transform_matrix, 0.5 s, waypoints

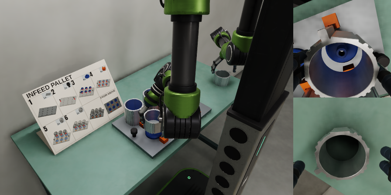R 233 -493 92, 0 0 -100, 73 68 0, 114, tips 0 -66 145, 12 65 147, -12 65 147. L 245 137 120, 0 0 -100, 46 89 0, 88, tips 0 52 145, 12 -53 147, -12 -53 147. Base. Camera -265 731 864, 53 -57 -62, -73 -68 0
right matrix: -0.680 0.734 0.000 0.233 0.734 0.680 0.002 -0.493 0.002 0.001 -1.000 0.092; gripper: 0.114; thumb: 0.000 -0.066 0.145; index: 0.012 0.065 0.147; middle: -0.012 0.065 0.147
left matrix: -0.886 0.464 -0.002 0.245 0.464 0.886 0.005 0.137 0.004 0.003 -1.000 0.120; gripper: 0.088; thumb: 0.000 0.052 0.145; index: 0.012 -0.053 0.147; middle: -0.012 -0.053 0.147
base: 0.000 0.000 0.000

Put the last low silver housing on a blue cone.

right matrix: -0.679 0.734 0.000 0.234 0.734 0.679 0.002 -0.495 0.001 0.001 -1.000 0.057; gripper: 0.115; thumb: 0.000 -0.067 0.145
left matrix: -0.884 0.468 -0.002 0.245 0.468 0.884 0.004 0.138 0.004 0.002 -1.000 0.078; gripper: 0.073; thumb: 0.000 0.026 0.143; index: 0.012 -0.030 0.146; middle: -0.012 -0.031 0.146
